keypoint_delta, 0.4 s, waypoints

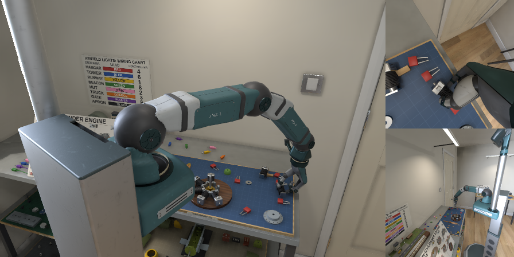R 366 757 910, -60 80 3, 80 60 -4, 19, tips 15 23 124, 15 69 125, 6 44 74. Base. Camera 794, 0 47 89, 100 1 0

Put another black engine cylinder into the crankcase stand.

R498504498509508503490494504t500508499i500493501m500500500 B500500500
